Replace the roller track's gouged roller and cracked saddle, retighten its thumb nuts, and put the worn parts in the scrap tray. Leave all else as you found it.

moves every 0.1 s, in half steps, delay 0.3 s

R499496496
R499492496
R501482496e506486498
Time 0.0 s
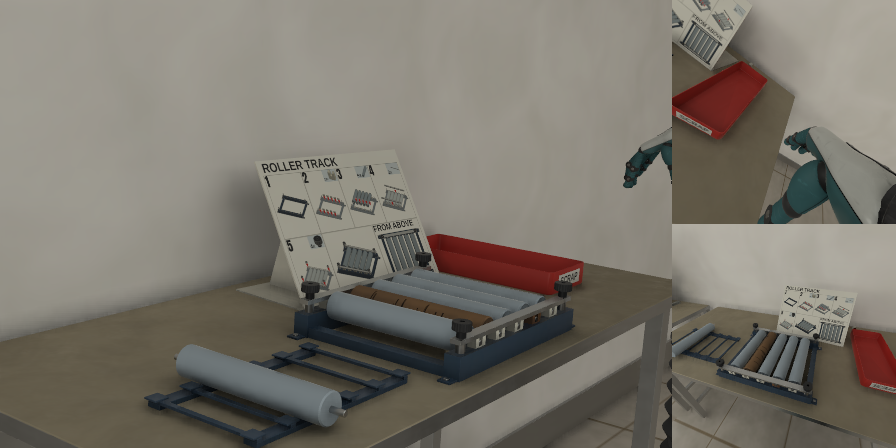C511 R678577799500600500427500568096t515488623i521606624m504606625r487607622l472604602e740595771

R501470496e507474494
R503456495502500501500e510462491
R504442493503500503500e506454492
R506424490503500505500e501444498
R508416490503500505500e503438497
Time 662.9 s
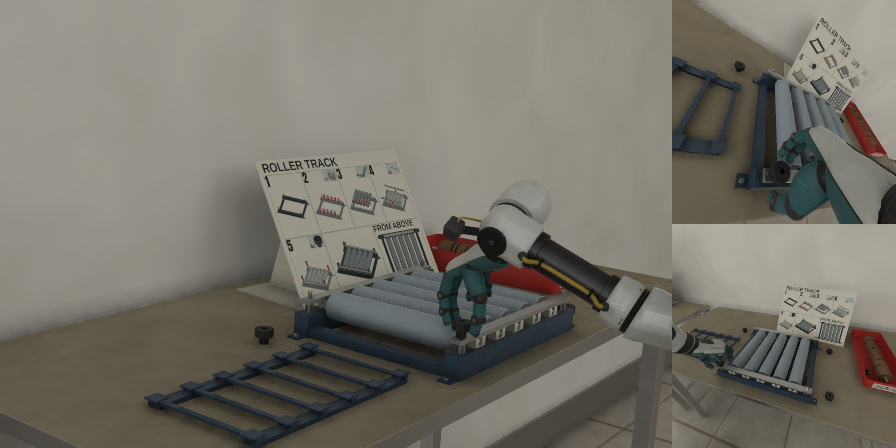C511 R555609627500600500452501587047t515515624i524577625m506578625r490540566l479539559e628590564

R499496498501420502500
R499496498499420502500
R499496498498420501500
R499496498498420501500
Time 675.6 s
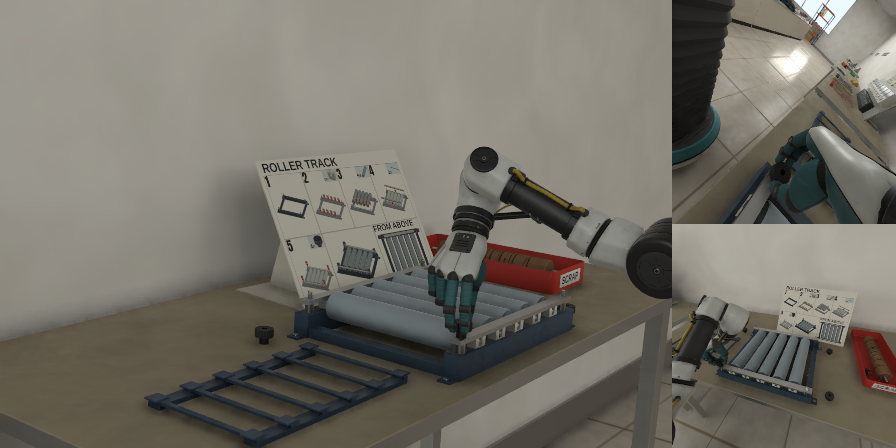C511 R555609627500600500459500409022t516528624i524565625m506565625r490540562l480539555e624575605

R501496498502514499500
R501496498502526499500
R501496498500538500500m499479491r499501499l500501499
R501496498500546500500
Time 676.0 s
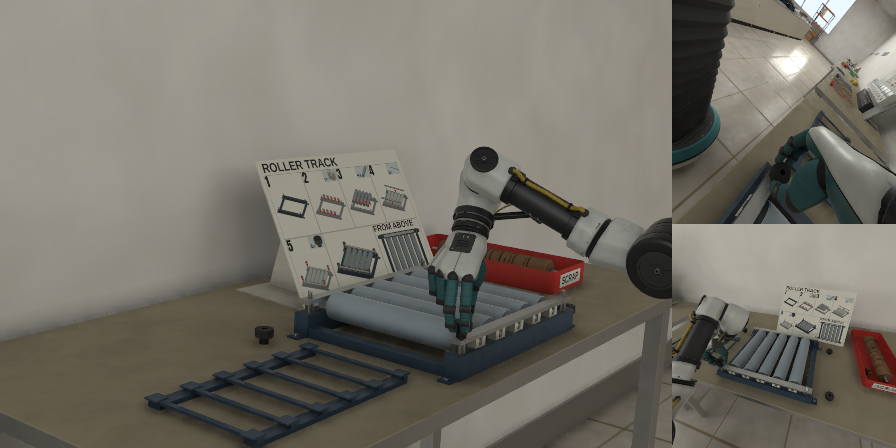C511 R555609627500600499458499409022t516528624i525564625m506565625r491540558l479540553e624575605

R501496498500548500500
R501496498500548500500i496480492r500501499l500501499
R501496498500550500500
R501496498502546501500
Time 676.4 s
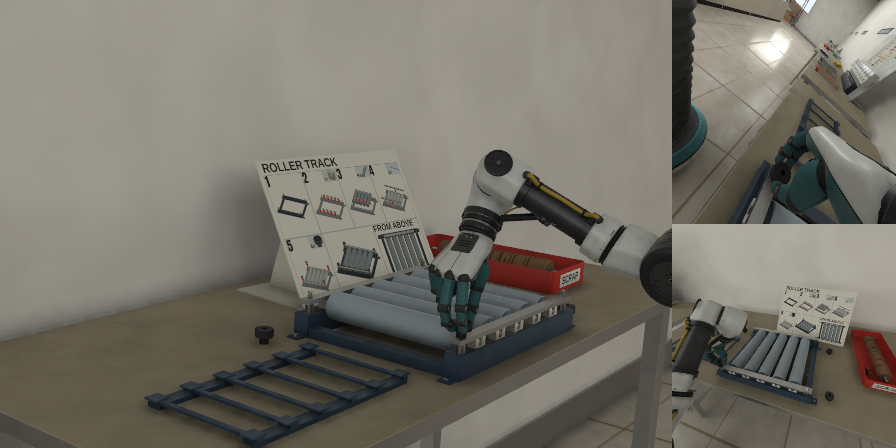C511 R555609627500600500439500421022t514528624i525564625m504565625r490541557l479541551e630578604

R499496498502536501500
R499496498502524499500t506539482i497478492m501478490r500501500
Rt507543478i496476490m501476488
Rt508548473i495474488m501474486
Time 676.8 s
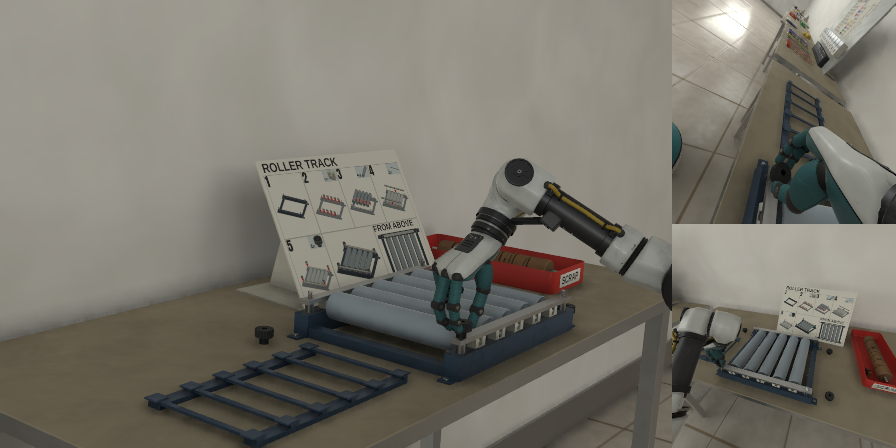C511 R555609627500600499417500444022t514528624i524564625m504565625r490542556l478542551e637583602

R501496498500500500500t509549471i495473487m500473486
hold
Rt510550470
hold
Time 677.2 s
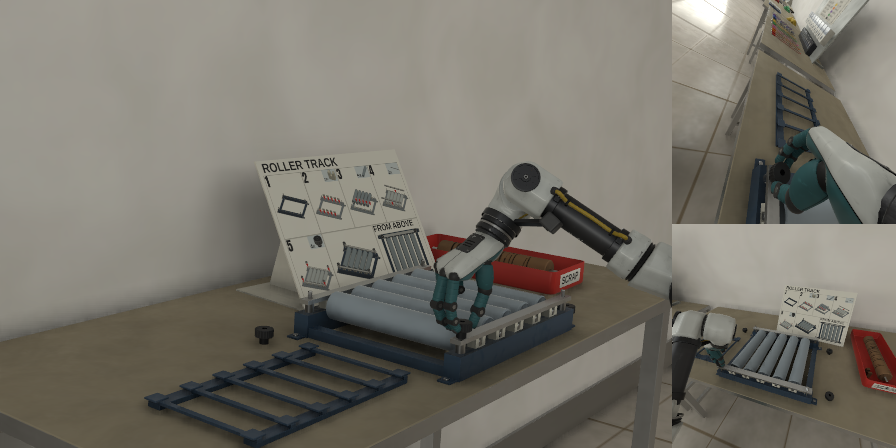C511 R555609627500600500412500453021t514527624i526563625m508565626r490543556l478542551e639584601

R501496498500506500500
R502496499500516500500
R501496498500528500500
R502496499500534500500t513549470i494474487m498472484
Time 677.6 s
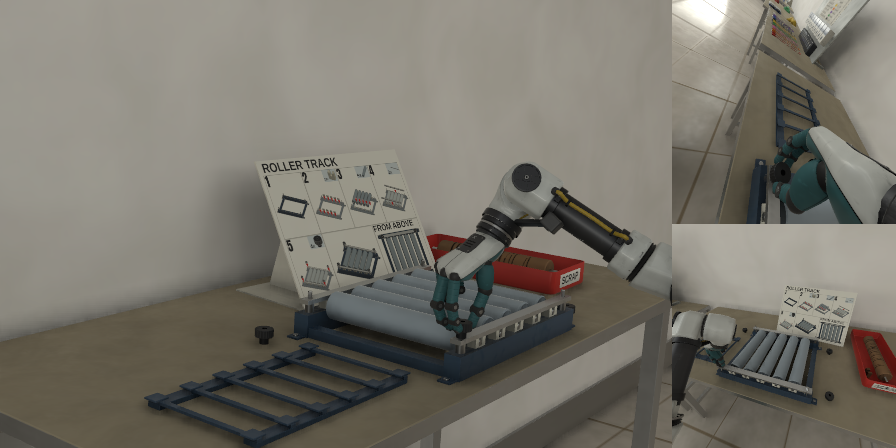C511 R555609627500600500412500453021t512528624i526563625m506565626r490543556l478542551e639584601

R501496498502538499500
R501496498502538499500
R501496498500534500500
R501496498500526500500
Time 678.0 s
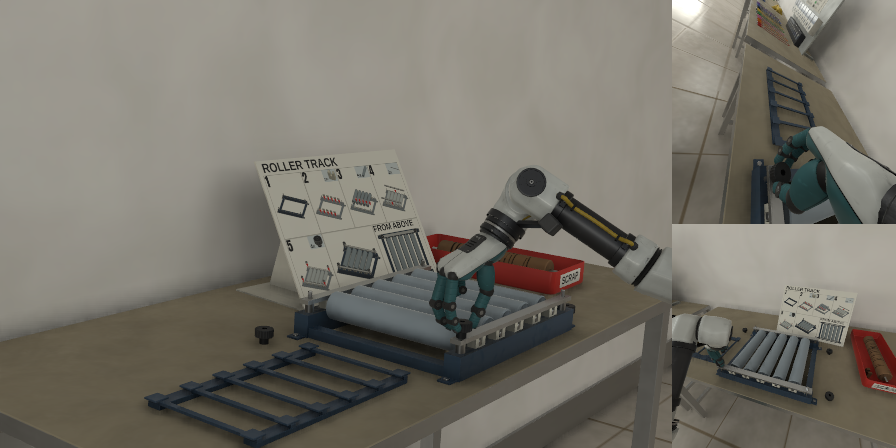C511 R555609627500600499406499466021t512528624i526563625m506565626r490543556l478542551e641586598

hold
hold
hold
R502496499499510498500t514549470i495472487
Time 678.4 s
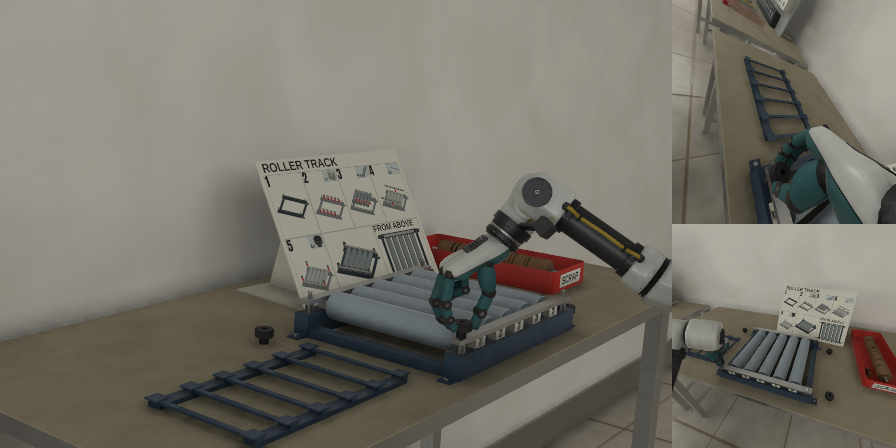C511 R555609627499600500401499487021t513528624i525564625m507565626r490543556l478542551e643588594

R502496499499518498500
R502496499502528499500
R503496497502536499500
R503496497500542500500
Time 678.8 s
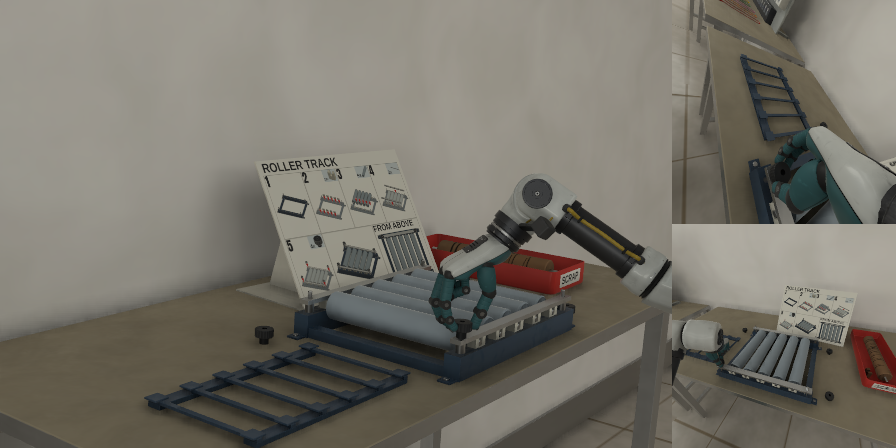C511 R555609627500600500400500491021t513528624i524564625m507565626r490543556l478542551e642589593

R503496497500542500500
R503496497500536500500
R504496499502528499500
hold
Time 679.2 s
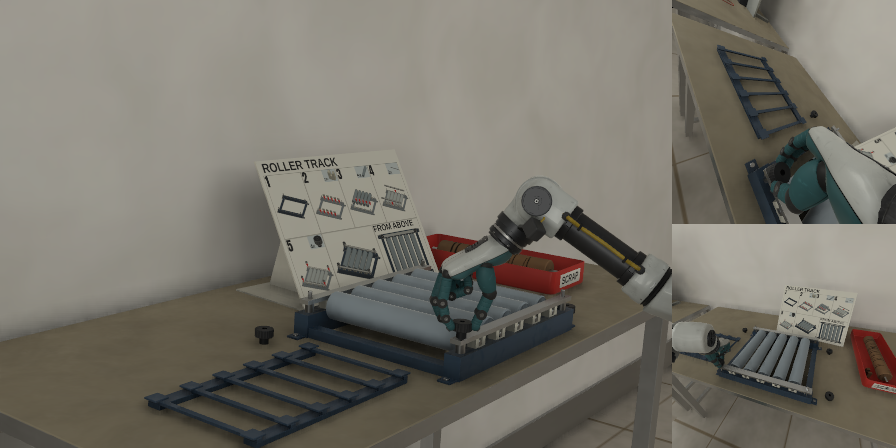C511 R555609627500600500401500511022t515528624i522565625m507565625r490543556l478542551e642591587

hold
hold
R504496499499508498500
R502496499499514498500
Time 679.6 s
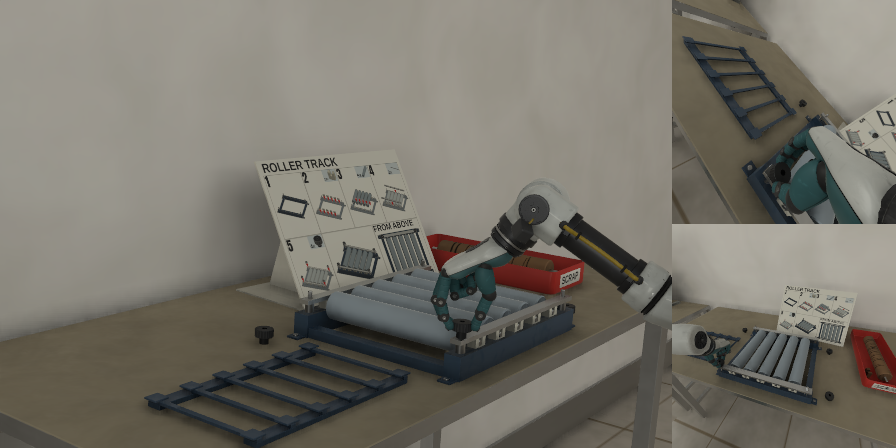C511 R555609627499600500404499528022t513528624i522565625m507565626r490543556l478542551e640592582

R502496499499522498500
R504496499502526499500t516550469m498472485
R504496499502524499500
R504496499502518499500
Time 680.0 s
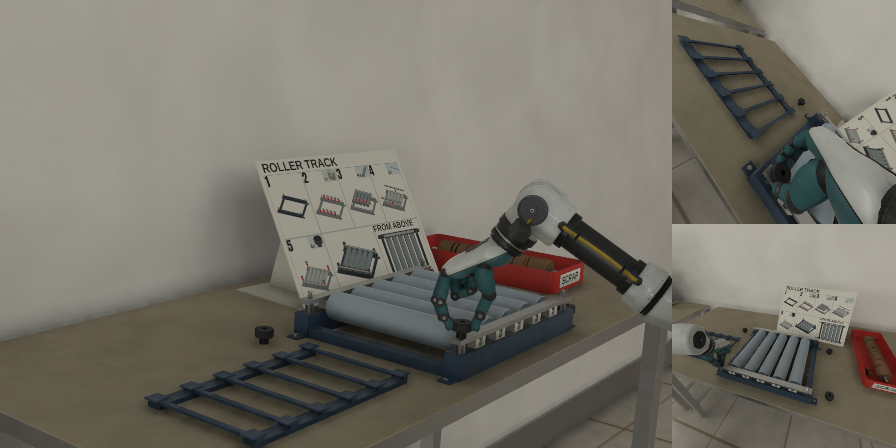C511 R555609627500600499405500531022t512528624i522565625m507565626r490543556l478542551e640592581

R502496501499512498500
hold
hold
R504496501502512499500
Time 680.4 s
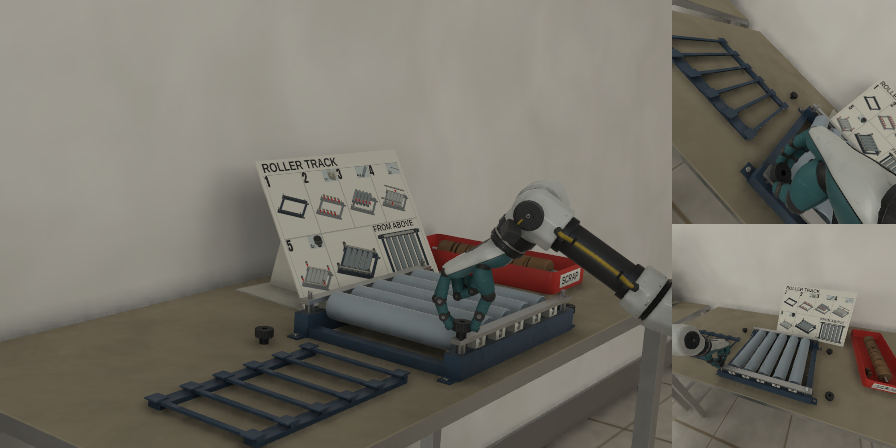C511 R555609627500600500410500543022t512528624i522565625m505565626r490543556l478542551e638592577

R504496501502522499500
R504496501502532499500
R504496501502540499500
R504496501501546498500
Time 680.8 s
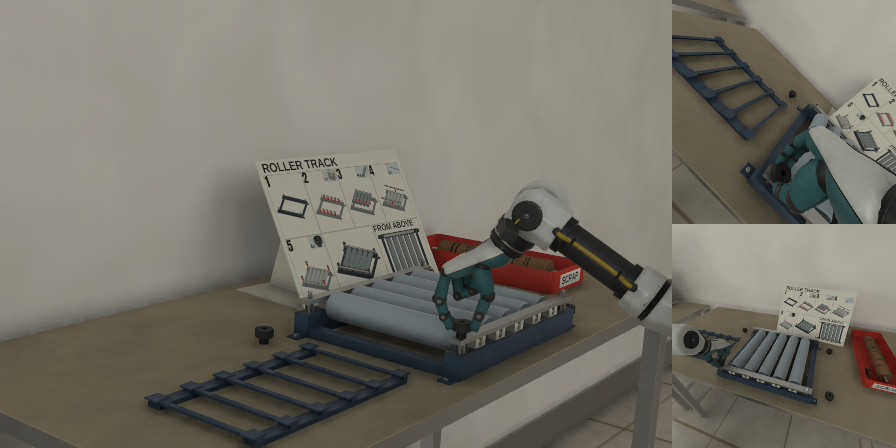C511 R555609627500600499411500545022t512528624i522565625m505565626r490543556l478542551e638592577

R504496501501548498500t519550469
R505496503501548498500
R507496502502546499500
R506496500499540498500
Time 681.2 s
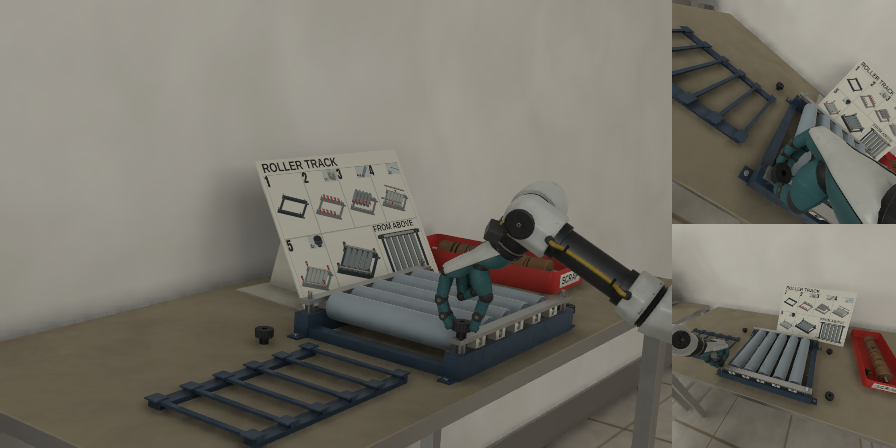C511 R555609627499600500422500563021t510528623i522564625m505566626r490543556l478542551e635592571

R501496496500530500500t519550468i498469485m500477487
R498496494499520498500
R491494490t515549469m500485492
Ri497467484
